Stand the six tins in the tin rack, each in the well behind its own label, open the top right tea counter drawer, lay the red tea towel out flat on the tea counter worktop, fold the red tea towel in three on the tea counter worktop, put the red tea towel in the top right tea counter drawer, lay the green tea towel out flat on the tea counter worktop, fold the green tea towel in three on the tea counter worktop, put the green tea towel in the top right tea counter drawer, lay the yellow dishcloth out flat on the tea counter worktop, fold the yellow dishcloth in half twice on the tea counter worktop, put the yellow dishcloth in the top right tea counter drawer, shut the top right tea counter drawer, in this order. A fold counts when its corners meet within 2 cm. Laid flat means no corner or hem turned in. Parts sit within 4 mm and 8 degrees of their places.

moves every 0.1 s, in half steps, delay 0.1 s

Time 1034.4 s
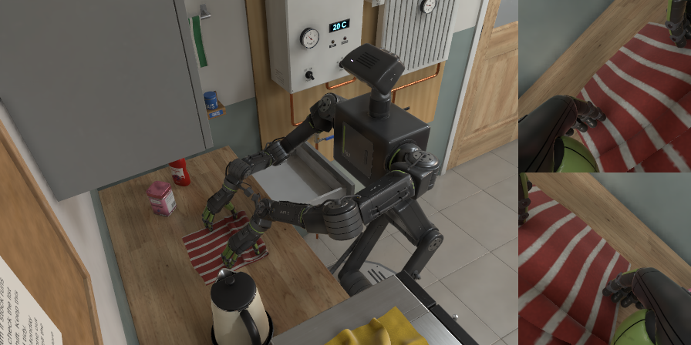C539 R439771514498600499413498450087t515494623i521595625m504595625r487595622l472596606e495750590 L459770473498600499596502528091t514506624i521400626m504400625r487400621l472403606e535691432

Rt500501501 Lt501496501
R504500500t500502501 L501500498
R504488500 L501490498
R502476501t501503500 L500476500t501497501
R500470500 L502472501
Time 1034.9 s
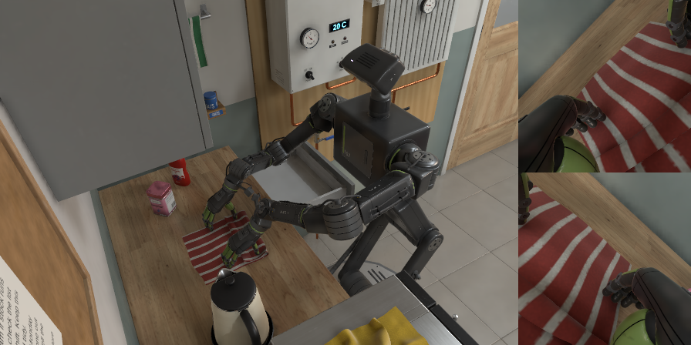C539 R439770515499600499413498450085t515495624i521595625m504595625r487595622l472596606e494750590 L459769473498600499596502528088t515503625i521400626m504400625r487400621l472403606e536690432

R506476501t500506500i500494500m500494500r500495500l500495502 L504476500t500496499i500506500m500507500r500506500l500506502
R517486506t500504501i500499500m500499500r500494500l500493503 L513486501t500492499i500512500m500513500r500513500
R528494512t500511501i500495501m500497500r500494500 L521492504t500492499i500511500m500513500r500513500l500508502
R533498516t500506500i500495500m500495500l500498501 L526498507499500502500t500490499i500510499m500512500r500512500l499511500
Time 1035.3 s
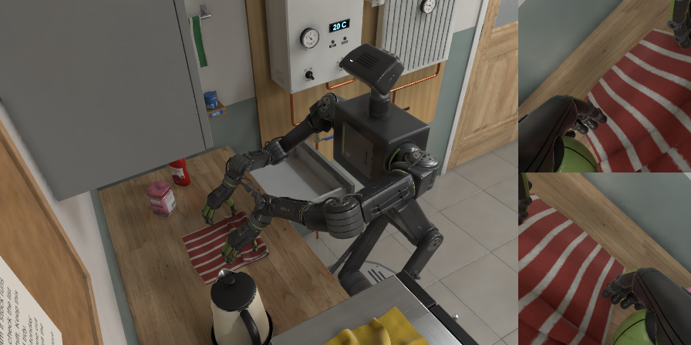C539 R441766515498600499413498450077t516501625i521593625m504592625r487590622l472591609e494749591 L460765473497600499596503528072t515496625i521409626m504410625r487409621l473412609e537688430

R533498518t499510500i500489500m500488500r500488500l500489500 L527498505t500489500i500511500m500512500r500512500
R532498517499500502500t499510500i500490500m500488500r500488500 L526500504t500489500i500512500m500512500r500512500l500506498
R531500515t500510500i500489500m500488500r500488500l500490499 L523500505t500489500i500512500m500512500r500512500l500509499e506492494
R521498508t500509500i500489500m500488500r500488500l500489500 L517498503t500490500i500512500m500512500r500512500l500512500
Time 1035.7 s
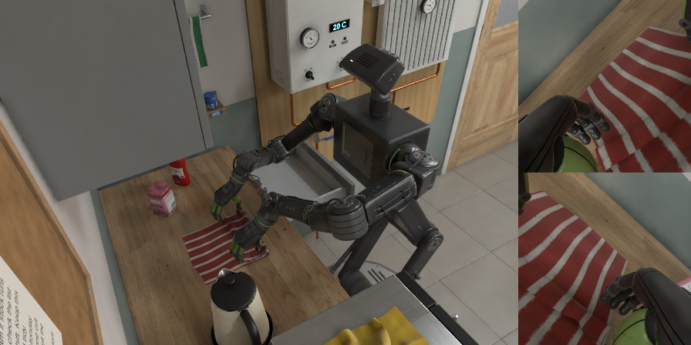C539 R447767519497600498414497450052t515514625i521581626m504580625r487578622l473579609e498751596 L465765475497600499596504528044t515484624i521423626m504425625r487425622l473423609e538687429

Rt500509500i500488500m500488500r500487500l500487500 Lt500491500i500512500m500512500r500512500l500512500
R502498501t500510500i500487500m500488500r500489500l500489500 Lt500490500i500507500m500505500r500505500l500505500
Rt500511500i500493500m500495500l500495500 Lt500491500i500506500m500504500r500504500l500503500
Rt500505500i500494500m500495500l500497500 Lt500494498i499505498m500503499
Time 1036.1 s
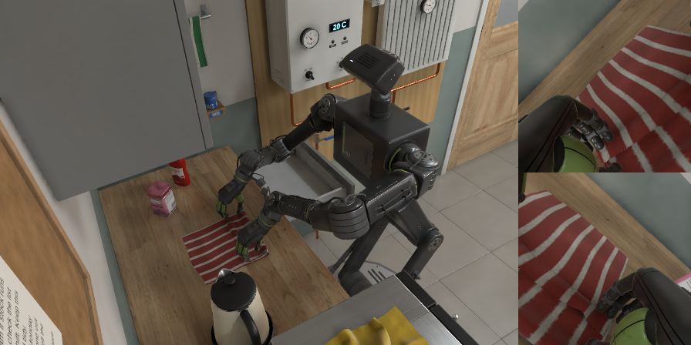C539 R449767520497600498413497450025t515525625i521565626m504565626r487563622l472565609e498751597 L466765475497600499596504528020t515471624i521436626m504437625r487436622l472435609e538687429

Rt500505500m500497500 Lt500498500i500502500m500502500
Rt501508498i500494499m500497499 Lt501491497i500505498m500502499
Rt501516495i500491497m500495498 Lt500500501i500499501m500500501
Rt500501500i500501500m500499500 L503500499t500493498i500503499m500502499
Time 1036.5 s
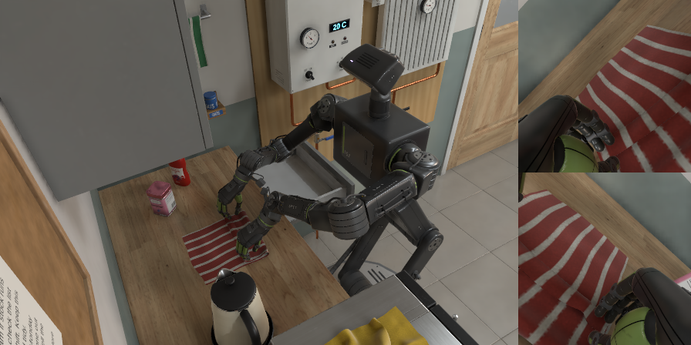C539 R449767520497600498413497450011t516534624i521559625m504561625r487562622l473564609e498751597 L466765475497600499596504528008t516464623i521441624m504440625r487438622l472436609e538687429

R504504498i500504501m500501501 L503506499t499500500i500499500m500501500
R506510499503500499500t499493502 L503514499t499504501i500498500m500499500
R506514501 L503516499i500497501
R504512500 L503514499
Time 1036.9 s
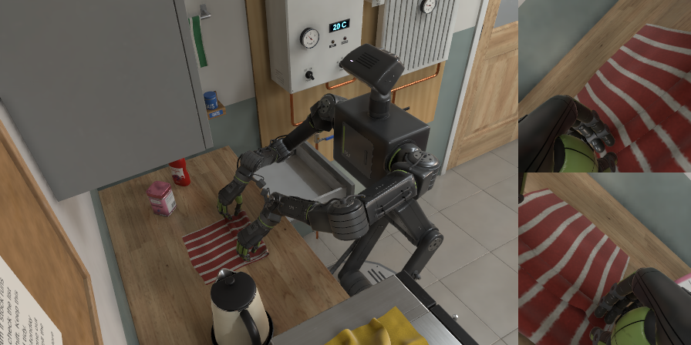C539 R449768520498600499414498450013t515534624i521561626m504561625r487562622l473564609e498752597 L466767475497600499596503528010t515465623i521440624m504440625r487438622l472436609e538689429

R504508500t500499500 L503508499
R503500499500498500500
hold
R500496500500500500500
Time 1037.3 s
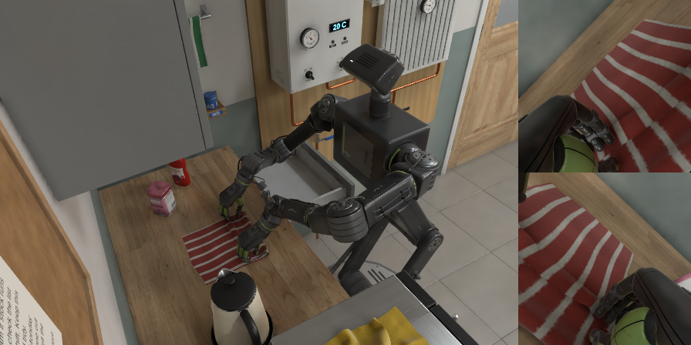C539 R450770520498600500414498449014t515533624i521561626m504561625r487562622l473564609e499752597 L466769475497600499596504528014t515468624i521439625m504439625r487438622l472436609e538690429

hold
R503498499
R503504499 L503504499
R503510499 L503510499
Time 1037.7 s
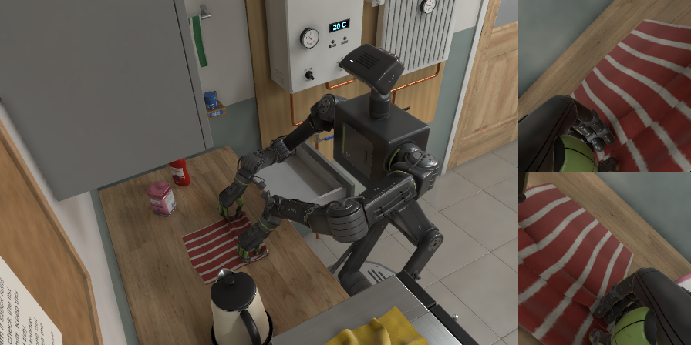C539 R450770520498600499414498449014t515533624i521561626m504561625r487562622l473564609e499752597 L466769475497600499596504528014t515468624i521439625m504439625r487438622l472436609e538690429

R503512499 L503510499
R503514499 L503512499
R503516499
L501510498t501500501m501500501
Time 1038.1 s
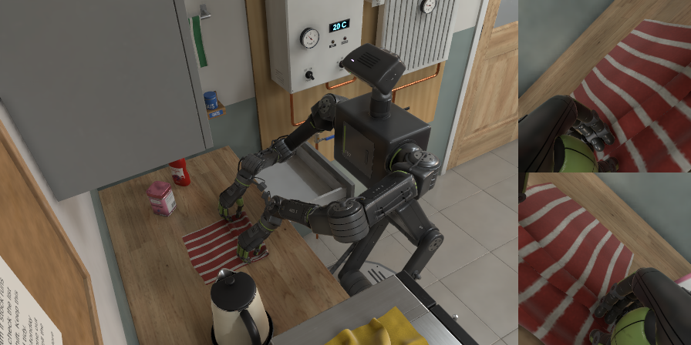C539 R450771520497600499414497449014t515532624i521561625m504561625r487562622l473564609e499753597 L466769475496600499596504528014t514468624i521439625m504439625r487438622l472436609e538690429

R502514501
Li500500501
hold
Rt500500501i500501500
Rm500501501 Lt501499500m500499501
hold
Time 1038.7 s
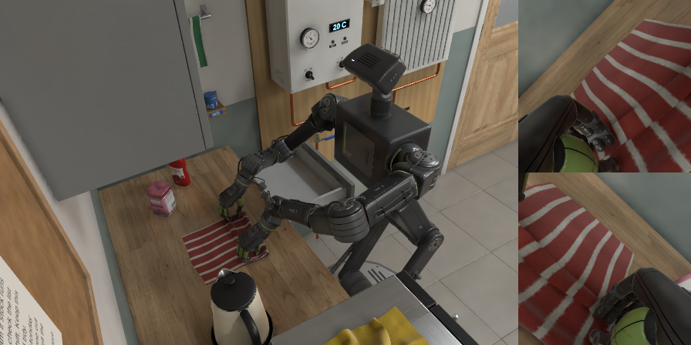C539 R450771520497600499414497449013t515533625i521561625m504561625r487562622l473564609e499753597 L466769475496600499596504528013t515468625i521439626m505440626r487438622l472436609e538690429

R503514499t500498500i500503500m500504500r500502500l500502500 Lt501502500i500497500m499496501r500498500l500498500
R501512498t501497500 L500510500501500498500m499496500
R498512499502500497500t501494500i500506500m500507501r500504500l500504500 L498510499502500497500t502505499i500494499m499493500r500496500l500496500
R497512498i500506500 L497508498i500494500m500493501
R497510498t501492500i500508500m500508501r500504500l500504500 L497508498501500498500t502507500i500491500m500491501r500496500l500496500
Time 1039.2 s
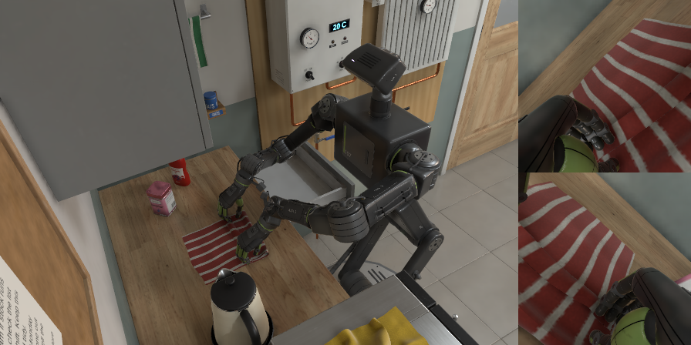C539 R449771520499600500414499449019t515530624i521565625m504564624r487566622l473567609e499752596 L466770475498600500596502528018t515470623i521436624m504436624r487435622l472432609e537690429

R497510498501500498500t501492501i500507501m500508502 L497506498501500498500t501507501i500492501
R497510498t501490501i500508501m500510502r500504500l500504500 L496508500t501510501i500490501m500489502r500496500l500496500
R498510499502500497500t501491501m500510502 L496508500499500497500t500510501i500491501m500490502
R499512497t501489501i500509501m500512502r500504500l500504500 L498508499t500512501i500489501m500489502r500496500l500496500
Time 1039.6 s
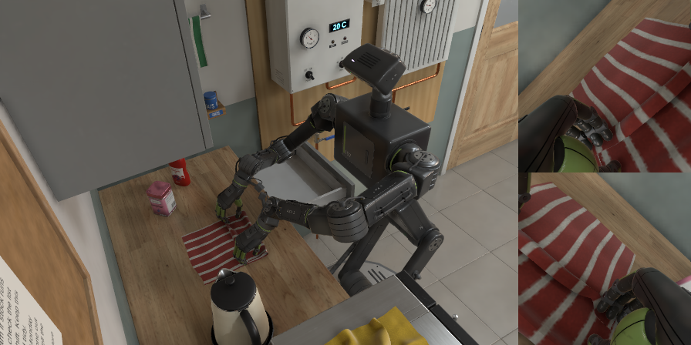C539 R448771519499600500414499449030t515525624i521570625m504569625r487570622l473572609e498752595 L465770475499600500596502528029t516475624i521431625m504431624r487430622l472428609e537691430

R497512498t501489501i500508501m500511502 L497508498501500498500t500511501i500490501m500490502
R497512498m500510502 L497508498m500491502
Ri501506500m499509501 Lt500502500i500495500m500494501r500503500l500503500
Lt500491499i500502500m500501500
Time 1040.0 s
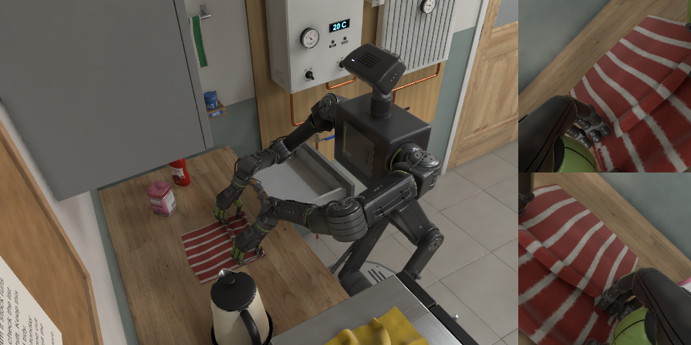C539 R447771518500600500414500449039t515520624i521575625m505573625r487573622l473574609e498752595 L464770474499600500596501528040t516481624i521426625m504426625r487429622l472426609e537691430

R502510501t500498500i501502500m499506501r500497500l500497500 L501510498t501481497i500509499m500505500
Rt501510499i500494500m500498501r500496500 Lt502470492i500515498m500508499
R503512502t502523494i500487498m500494499 Lt502474491i500514497m500508499r500501500l500502500
Rt503533489i499482496m500491498 Lt500490497i500508499r500504500l500504500
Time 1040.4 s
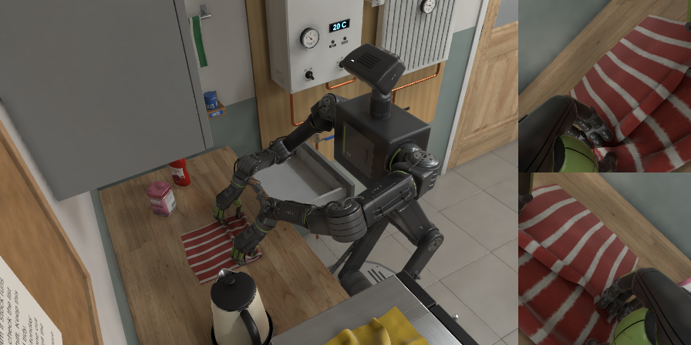C539 R447771518500600500414500449027t516529623i521571625m504572624r487569622l473571609e498752595 L463770474498600500596502528002t517453618i521438623m504434623r487431622l472429609e537691430

Rt502523492m500493499r500498500l500498500 Lt499505503i500502500m500502501r500506500l500506500
Rt500503500i500495500m500497501r500497500l500496500 Lt499508504i500500501m500500501
Rt499492504i500500501r500496500l500495500 Lt499509504m500500502r500504500l501504500
Rt498491505r500496500l500495500 Lt499507503i500498501r500503500
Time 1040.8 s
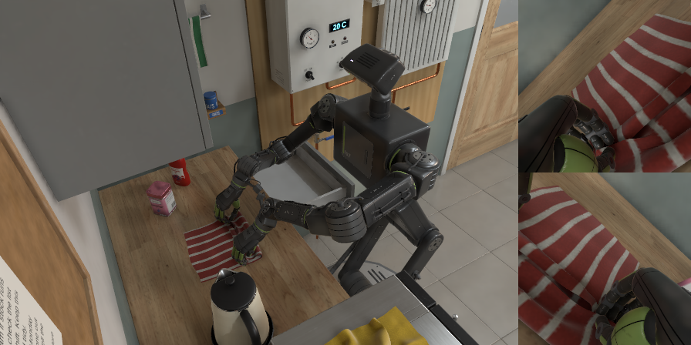C539 R447772518499600500414499449003t517545619i521561623m504565623r487565622l473568609e498752595 L463770474498600500596502528007t516460621i521439624m504436623r487437622l472435609e537691430

Rt499491504i500502501m500500502r500496500l500496500 Lt499505502l500502500
Rt499493503 Lt500504501i500498501r500502500l500502500
Ri500502502r500498500l500498500
Lt500503501
Rt500497501r500498500l500498500
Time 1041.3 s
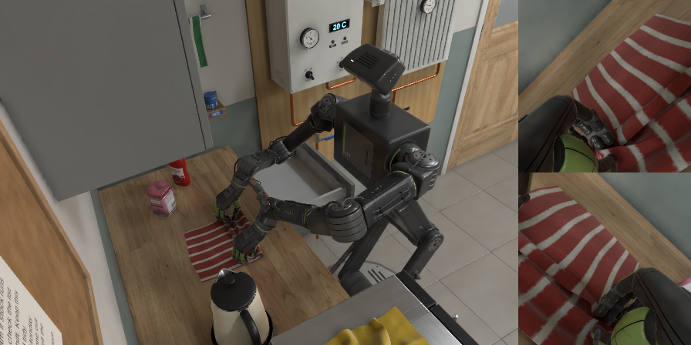C539 R447771518499600500414499449012t516536623i520562624m504564624r487561622l473563609e498752595 L463770474498600500596502528013t516465623i521438624m504436624r487440622l473438609e537691430

Rm500500501 Lt500502501i500498501
R503510502t500497501 Lt500503501
R503508502 L506506501
R503506502 L506504501r500501500l500501500
Rr500499500l500499500 L504502500
hold
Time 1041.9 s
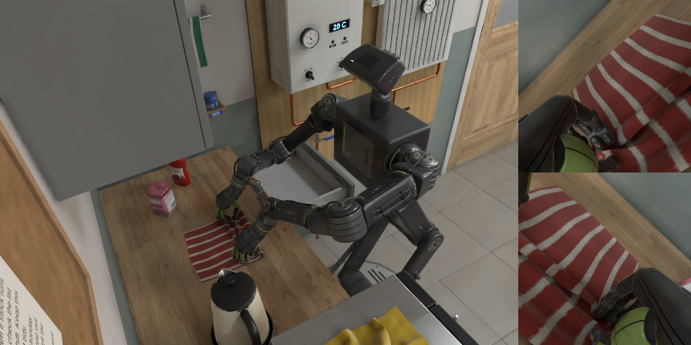C539 R447771518500600500414500449014t516534624i520562625m504564624r487559622l473561609e498752595 L463769474499600500596501528015t516467624i521438625m504436625r487441622l473439609e537691430

R503506499t499495501i501505501m500503501r500504500l499503500 L502506501t499504501i500496501m500498501r500496500l500496500
R501508498t499493501i501506501m500504501r500507500l499507500 L500506500t499506501i500495501m500496501r500492500l500493500
R498508499t500483501i500514501m500513501r500512500l500514501 L498506499t500516501i500485501m500487501r500487500l500485500
R497508498t500491500i500507500m499506501r500508500l500508500 L497508498501500498500t500508500i500493501m500495501r500493500l500493500
R497510498t500482500i500516500m499515501r500512500l500513499 L495508497t500517500i500483500m500485501r500488500l500488500
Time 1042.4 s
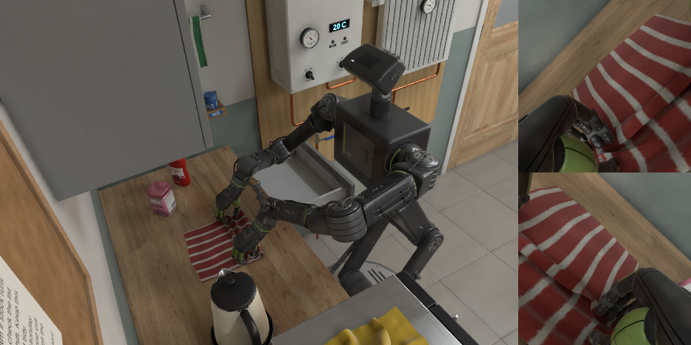C539 R446771518500600500414500450028t515526624i521568625m505569624r487569622l472572610e497752594 L463769474499600500596501528028t515474625i521432625m504430625r487431622l472428609e537691430

R497510498t500490500i500510500m499508501r500505500l500504499 L495508497t500509500i500491500m500492501r500496500l500497500
R497508498502500497500t500482500i501518500m500518501r500510500l500510500 L497508498499500497500t500517499i500481499m500483500r500490500l501492500
R497508498t500483499i501515500m500516501l500506500 L497508498t500515498i501484499m500485500l500494500
Rt500486499i501513500m500515501 Lt500514499i501485500m499485501l500494500
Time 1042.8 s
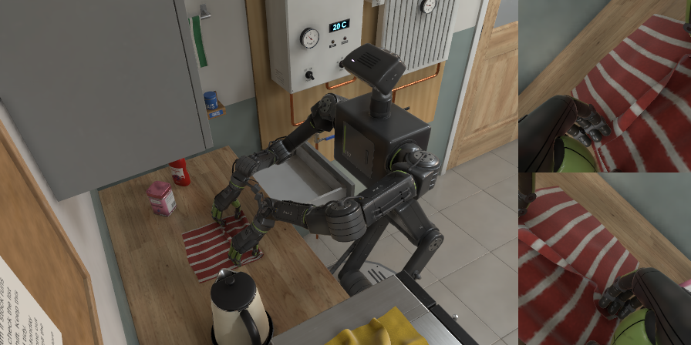C539 R445771518500600500414501450054t515512624i521582625m504580624r487579622l472583609e496751593 L462770474500600500596500528051t515486624i521420625m504421624r487421622l473420610e536691431

Ri501507500 Lt500511500
Rt500511501i500495501m500499501r500497500l500497500 L504504500t500497501i500506501m500498502r500504500l500504500
R504506500t501528499i500484500m500492501 L504504500t501482499i499517500m500503501
Rt502540493i500477498m500488499 Lt502469495i499522499m500508500
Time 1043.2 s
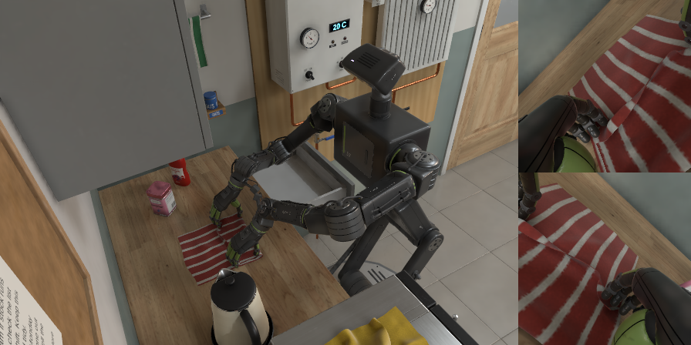C539 R445771517500600500414500450062t515509624i521587625m504586624r487581622l473583609e496751593 L461770473500600500596500528057t515488624i521413625m504418624r487420622l472418610e536691431

R504506500t503533492i500479497m500488499r500498500l500497500 L504502500t502471494i499519498m500509500r500503500l500503500
Rt501516495i500485497m500489499r500491500l500491500 L504502500t501486497i500514498m500508500r500508500l500507500
Rt499498502i500493500m500493501r500489500l500489500 Lt499500501i500508499m500506501r500511500l500510500
Rt499491504i500498501m500495501r500489500l500490500 Lt499506503i500504500r500510500l500509500
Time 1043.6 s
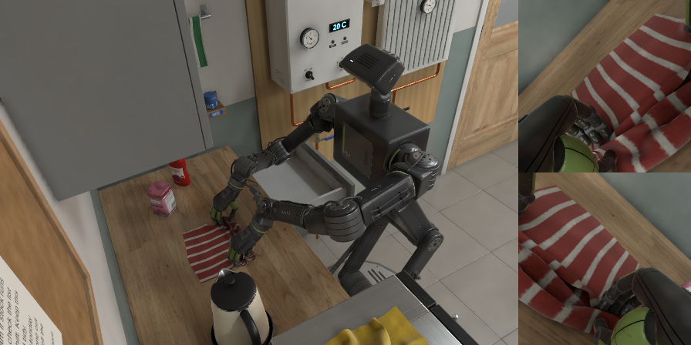C539 R445771517501600500414501450009t517544618i521564623m504571623r487574622l473575609e496751593 L461770473500600500596500528015t517461620i521432624m504430623r487427622l472425610e536691431

Rt499491504i500501501r500493500l500493500 Lt499507503m500503501r500507500l500507500
Rt499493503i500501501m500498501r500495500l500494500 Lt499506502r500505500l500505500
Rt499495502i500502501r500497500 Lt499504501i500501500m500501501r500504499
Rt499496501r500497500 Lt499503501l500502500
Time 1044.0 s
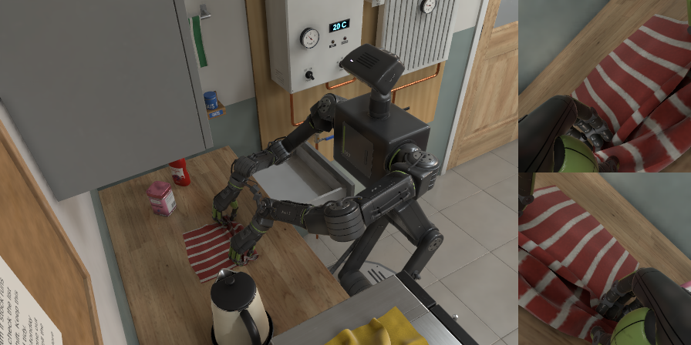C539 R445771517501600500414501450017t516534623i521563624m505567624r487564622l473566609e496751593 L461770473500600500596500528020t516469623i521434624m504434624r487435622l472434610e536691431

Ri500501501m500498501l500498500 Lr501503499
Rt500498501i500502501 Ll500501500
Rt500498501 Lt500501500i500500501l500501500
Rr500499500l500499500
R503504502i500501500r500498500l500499500 Lm500500501l500501500
R502502501 L501500498r500501500
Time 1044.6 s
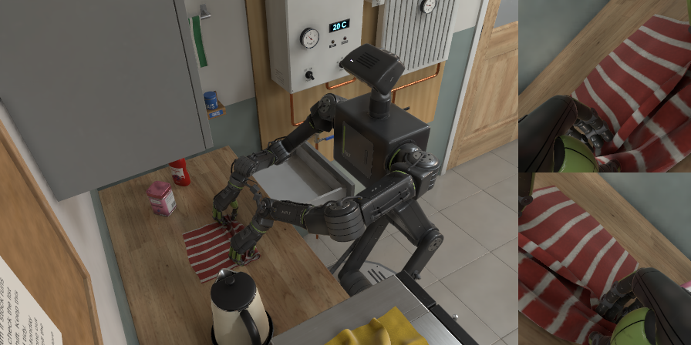C539 R445771517500600500414501449021t515529624i521563625m505566625r487561622l473563609e496751593 L461769473500600500596500528022t515471624i521434625m504435624r488439621l472436610e536691431

R498500499 L499498497
R495496497 L495494497l500501500
R493492496i500501501 L492492495
R492488495 L490486494
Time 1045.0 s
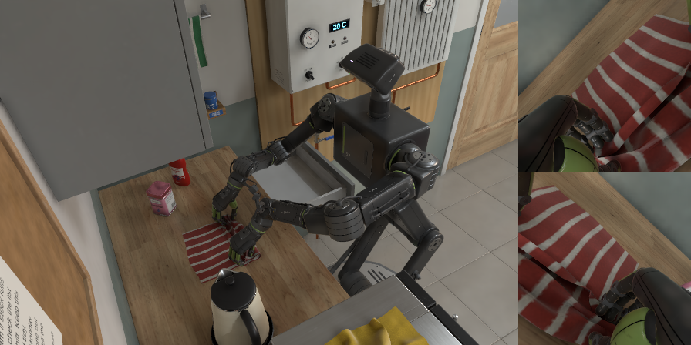C539 R444771517501600501414501450021t515529624i521564625m505565625r487560622l473562609e495751592 L460769473500600500596500528022t515472624i521434625m504435625r488439621l472437610e536691431

R494480494l500499500 L493478496
R501468498i500499500m499499500r500499500 L501468498
R511460505 L512462503t500513501i500488500m500487500r500486501l500485500
R526452511t500488500i500512500m500512500r500512499l500513501 L526452511t500517501i500484500m500485500r500479501l500484501e509470494
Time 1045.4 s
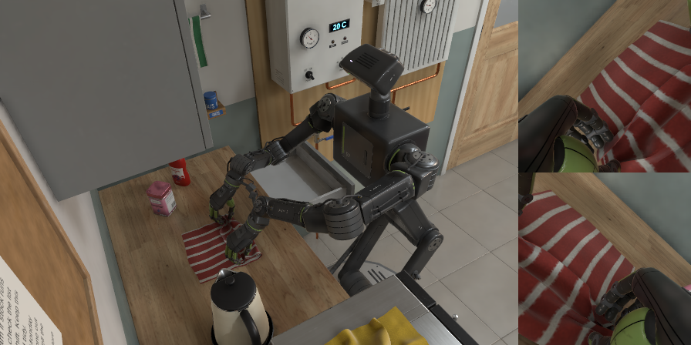C539 R442766516501600501414502450021t515529624i521564625m504565625r487559622l473561609e493749590 L459764472500600500596500528023t515472624i521434626m504434625r488439621l472437610e537688430

R539446517t500482500i500518500m500515500r500520500l498520501 L538444519m500486500l499485500e511462493
R549450524t500485500m500515500l498519500 L549450524r500490499l501490499e515464491
R549462524r500512500l500511499 L549464524e511476493
R529480514 L529480514e508486495
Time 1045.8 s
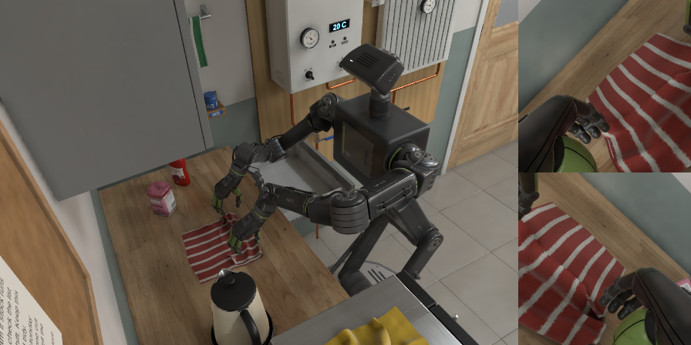C539 R451756520501600501414501450053t515513624i521581626m504580625r487578622l471582610e493748593 L467754476500600500596500528055t515488625i521419625m504418625r488418622l472418610e540680428

R510492504 L510492504
L501500498501500498500
hold
L503498499
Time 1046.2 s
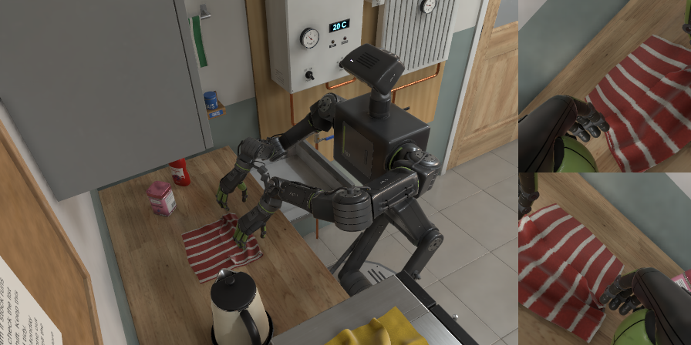C539 R453755521501600501414502450056t515511624i521582625m504582625r487582622l472585610e493747594 L469753477500600500596500528056t515489625i521418625m504418625r488417621l473416609e540679428

hold
L504498500
hold
L503498499
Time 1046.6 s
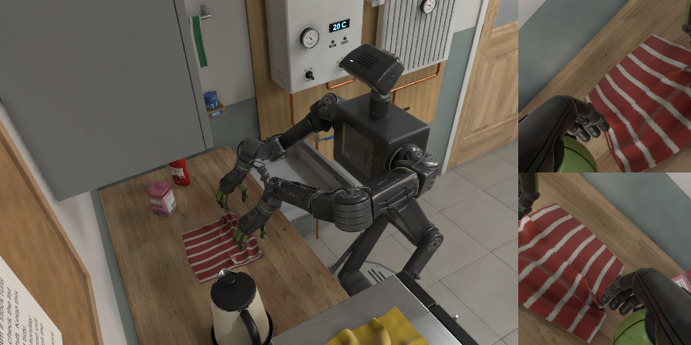C539 R453754521501600501414502450056t515511624i521582625m504582625r487582622l472585610e493747594 L469753477501600500596499528056t515489625i521418625m504418625r488417621l473416609e540679428

hold
hold
R487498487494494506500t500502500r500497500l500497500 L506502499501502503500t500498500i500501500r500502500l500501500
R469500474489490510500t500509500i500496500m500498500r500495500l500495500 L504506498500504504500t500492499i500504500m500502500r500504500l500503500
R464502471487490513500t500505500i500495500m500495500l500497500 L504508498499506506500t500497500i500503500m500504500
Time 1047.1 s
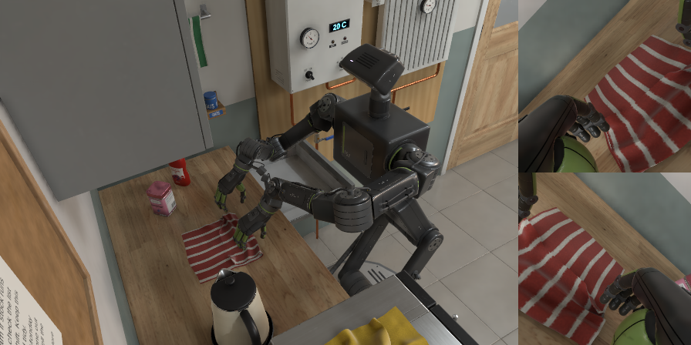C539 R449755519498600497416497446052t515514624i521581625m504582625r487580622l472581610e493748593 L469753477499600500596501526052t515486624i521420625m504418625r488419621l473417609e541680427

R466502474487490513500t500505500i500495500r500495500l500497500 L504508498499506506500t500490499i500505500r500504500l500504500
R472506478485488512500t500503500i500495500m500495500l500497500 L505508496499504506500t500499500i500502500m500504500l500502500
R477508481485488512500t500504500i500495500m500495500r500495500l500497500 L502508497499504506500t500492499i500505499r500503500l500503500
R482510487485488512500t500504500i500495500m500495500r500496500l500497500 L504508498499506506500t500501500i500502500m500503500
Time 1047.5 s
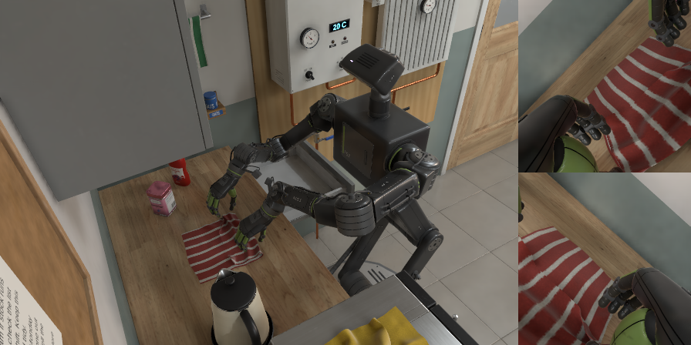C539 R442756513490599487421484440040t515520624i521574625m504575625r487574622l472578610e495749594 L469756476494600499597506523041t515480624i521424625m504423625r488423621l473421609e542682426

R486510489485490512500t500504500i500495500m500495500r500496500l500497500 L504508498500506504500t500493499i500505499r500504500l500503500
R493512493488492511500i500497500m500499500l500495500 L504508498500506504500t500501501i500501501m500503500r500503500
R497514498492494509500t501515497i500492498m500496499 L502508497499506506500t500493499i500503499r500504500l500504500
R498522499495496504500t500505499i500497499m500499500 L502506497499504506500t500501501i500501501m500503500
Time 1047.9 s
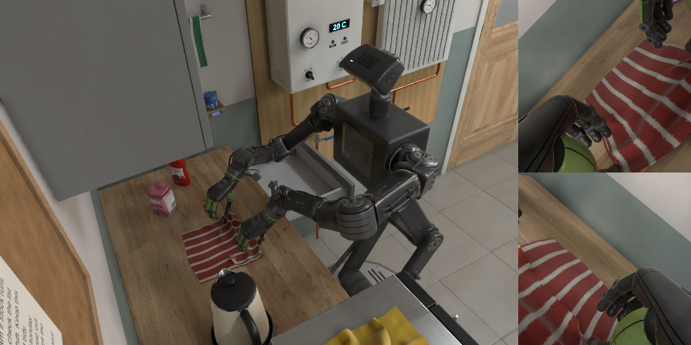C539 R439759511484596478427473437028t516527624i521568625m504571625r487570622l472573610e498752598 L469758476491600499598509518034t515476624i521428625m504426625r488427621l473424609e543684424

R499530497t501512497i500493499m500495500 L504506498499504506500t500493499i500504500r500503500l500504500
R501536498t499493501i500504501m500500501 L504508498499506506500t500501501i500502501m500504500l500502500
R503536499 L505508496500506504500t500491498i500505499m500503499
R503524499t499491502 L502504497t500503501i501500500m500502500
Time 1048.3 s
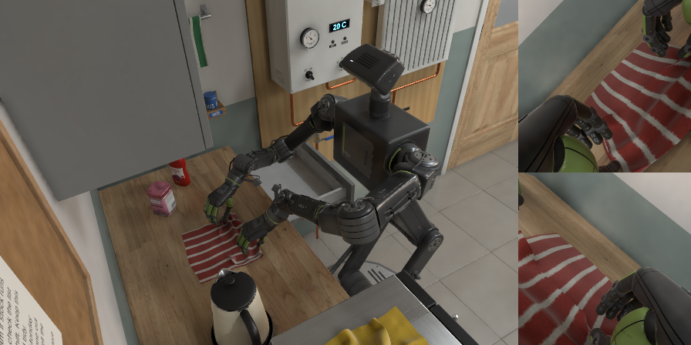C539 R439767511484596477428472437026t515528623i521568625m504569625r487570622l472572610e501754599 L469760475487599498598513514026t515472624i521432625m504430625r488430621l473428609e544686423

Li500499500
L502498501
Li500499500
hold
R500496500
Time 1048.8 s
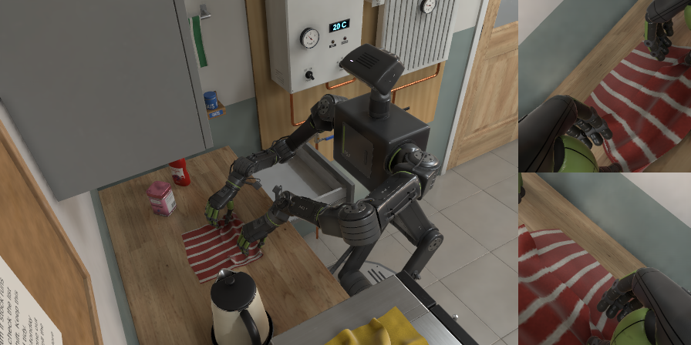C539 R439768511484596477428472437030t515524624i521569625m504569626r487570622l472572610e502754599 L469760475487599498598514514030t515475625i521431625m504431625r488430621l473428609e544686423

R492496497
R486498496
R483498494
R482496496
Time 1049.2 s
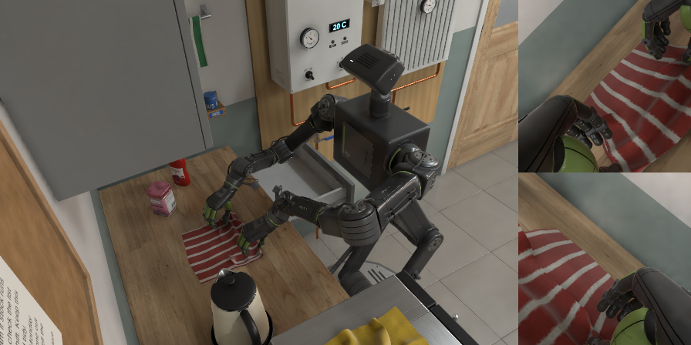C539 R436768510484596477428472437031t515524624i521569625m504569626r487570622l472572610e500753597 L469760475487599498598514514030t515475625i521431625m504431625r488430621l473428609e544686423

R482496496
R482498496
R480498494
R478496493
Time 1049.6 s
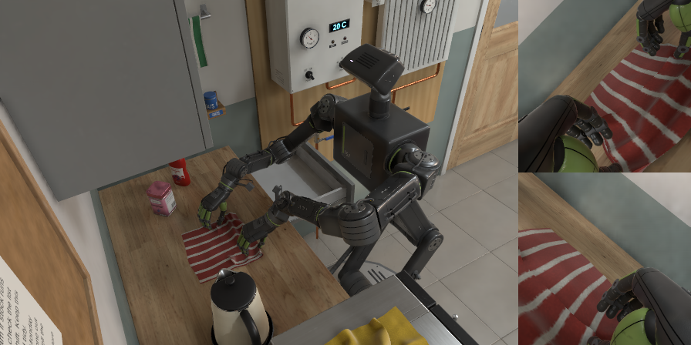C539 R431768509484596477428472437031t515524624i521569625m504569626r487570622l472572610e498752595 L469760475487599498598514514030t515475625i521431625m504431625r488430621l473428609e544686423

R478496493
R477496495
R480498497
R487496499
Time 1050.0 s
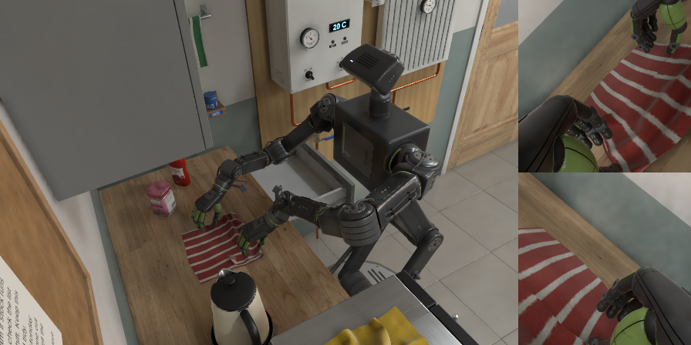C539 R426768508484596477428472437031t515524624i521569625m504569626r487570622l472572610e495750592 L469760475487599498598514514030t515475625i521431625m504431625r488430621l473428609e544686423

R496492500
R500488500
R502482501
R501476503
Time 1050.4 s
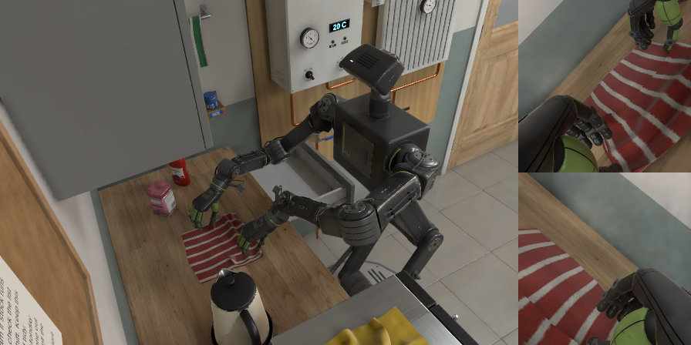C539 R425767508484596477428472437031t515524624i521569625m504569626r487570622l472572610e495750592 L469760475487599498598514514030t515475625i521431625m504431625r488430621l473428609e544686423

R501470503
R502470501
R503480499
hold
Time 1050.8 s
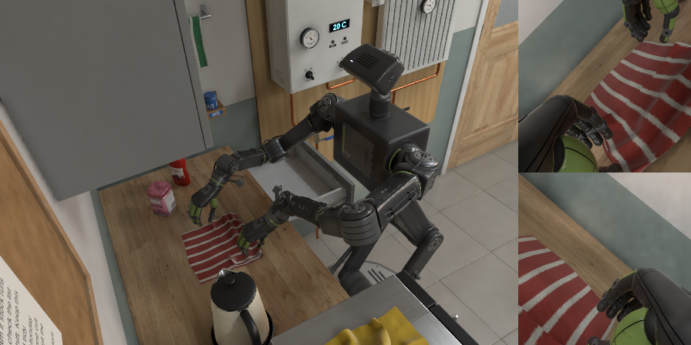C539 R425761508484596477428472437031t515524624i521569625m504569626r487570622l472572610e493748592 L469760475487599498598514514030t515475625i521431625m504431625r488430621l473428609e544686423

L503498499
hold
R506496501 L503498499499500502500
R522492509503500499500 L496498500
R539488520506502499500 L490500501500498504500
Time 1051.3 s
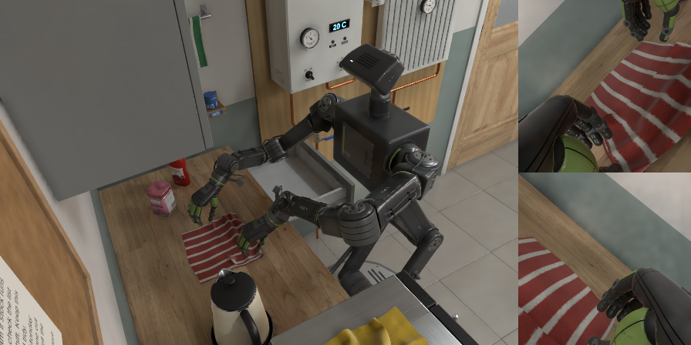C539 R426761509484596477428473437031t515524624i521569625m504569626r487570622l472572610e493748593 L469760475486599498598514514030t515475625i521431625m504431625r488430621l473428609e544686423

R547486522508502498500 L489502503500496504500
R547490520508500498500 L491502504500496504500
R542492517507500497500 L494502501
R537494516507500497500 L497504501499498502500e494500506
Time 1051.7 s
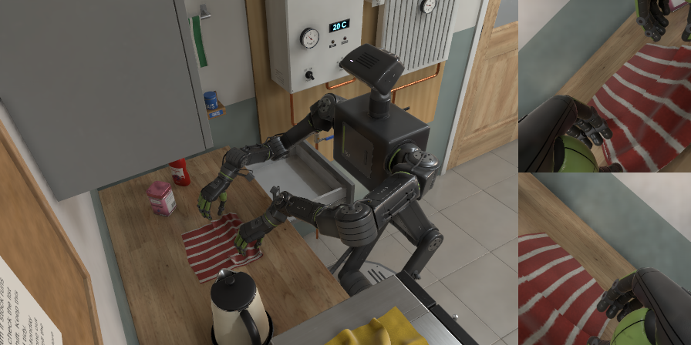C539 R436759514485597482427477436031t515524624i521569625m504569626r487570622l472572610e495749597 L466761476483599497597517516030t515475625i521431625m504431625r488430621l473428609e542688424

R531494515508500498500 L500506500499498502500e494500506
R528498512508500498500 L502506501
R527500510507500497500 L503508499
R524504508504500498500 L503510499
